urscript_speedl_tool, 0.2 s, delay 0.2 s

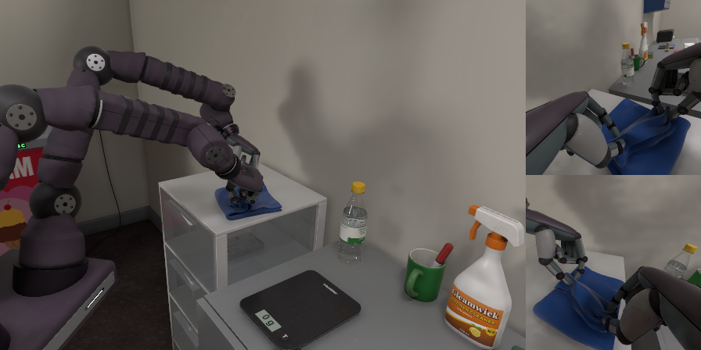R -51 462 951, -15 91 39, 94 0 35, 0, tips 14 32 139, 16 49 139, 7 38 66, -9 37 58, -23 35 52. L -50 462 1069, -6 90 -42, -99 -1 12, 0, tips 16 -33 139, 16 -49 139, 7 -38 66, -9 -36 58, -23 -36 52. Camera 509, 1 38 93, 100 -2 0

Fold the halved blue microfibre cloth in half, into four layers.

speedl(in_tool([-0.002, -0.002, 0.002, 0.00, 0.00, 0.00]), a=5) # right
rq_move(255) # right
set_thumb([0.000, 0.000, 0.000]) # right
set_index([0.000, 0.000, 0.000]) # right
set_middle([0.000, 0.000, 0.000]) # right
set_ring([0.000, 0.000, 0.000]) # right
set_little([0.000, 0.000, 0.000]) # right
speedl(in_tool([0.000, 0.000, 0.000, 0.00, 0.00, 0.00]), a=5) # left
rq_move(255) # left
set_thumb([0.000, 0.000, 0.000]) # left
set_index([0.000, 0.000, 0.000]) # left
set_middle([0.000, 0.000, 0.000]) # left
set_ring([0.000, 0.000, 0.000]) # left
set_little([0.000, 0.000, 0.000]) # left
